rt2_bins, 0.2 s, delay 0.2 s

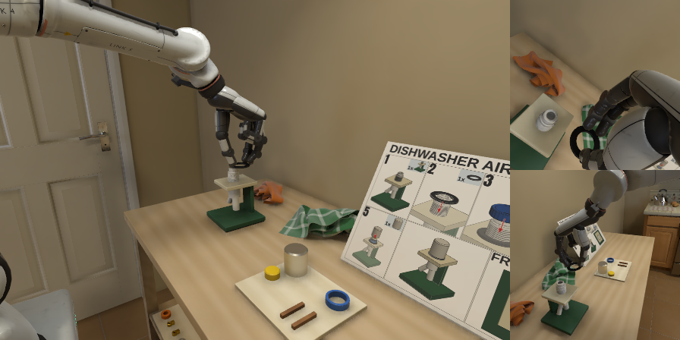R 621 147 213, 0 -1 -100, 100 5 0, 28, tips 20 44 177, 34 93 179, 9 94 177, -14 60 80, -31 60 72. Camera 220 -552 418, 52 81 -29, 84 -55 -2

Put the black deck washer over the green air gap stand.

0 133 146 123 128 128 131 230 128 128 128 128 128 128 128 128 128 128 128 128 128 128 128
